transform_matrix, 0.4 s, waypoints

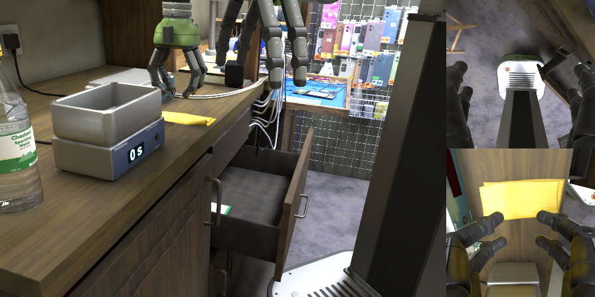R 434 -290 827, 0 1 -100, -71 70 1, 40, tips 18 -28 146, 18 28 146, -18 28 146, -18 -28 146. L 429 20 935, 0 0 -100, 0 -100 0, 126, tips 18 74 147, 18 -74 147, -18 -74 147, -18 74 147. Camera 693 441 1022, -42 -81 -40, -90 44 5
right matrix: -0.702 -0.712 0.001 0.434 -0.712 0.702 0.008 -0.290 -0.007 0.005 -1.000 0.827; gripper: 0.040; thumb: 0.018 -0.028 0.146; index: 0.018 0.028 0.146; middle: -0.018 0.028 0.146; ring: -0.018 -0.028 0.146
left matrix: 1.000 0.000 -0.002 0.429 0.000 -1.000 0.001 0.020 -0.002 -0.001 -1.000 0.935; gripper: 0.126; thumb: 0.018 0.074 0.147; index: 0.018 -0.074 0.147; middle: -0.018 -0.074 0.147; ring: -0.018 0.074 0.147

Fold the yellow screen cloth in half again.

right matrix: -0.704 -0.710 0.002 0.422 -0.710 0.704 -0.004 -0.297 0.002 -0.005 -1.000 0.766; gripper: 0.039
left matrix: 1.000 0.000 -0.001 0.430 0.000 -1.000 0.001 0.020 -0.001 -0.001 -1.000 0.935
